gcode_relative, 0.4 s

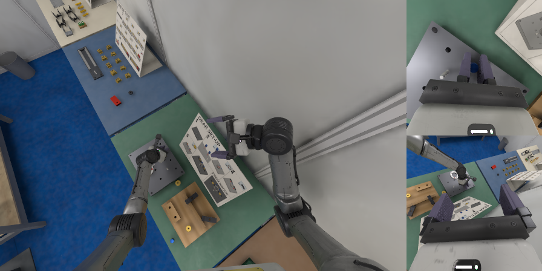R 391 -53 515, 22 85 -47, 85 6 52, 94. L 507 197 53, 48 -33 -81, -56 -83 1, 17. Base. Camera 216 -4 990, 36 -3 -93, -8 -100 0

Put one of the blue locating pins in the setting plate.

T2 G91 G1 X-0.5 Y0.4 Z-4.2 A0.1 B-0.3 C0.0 S26.8
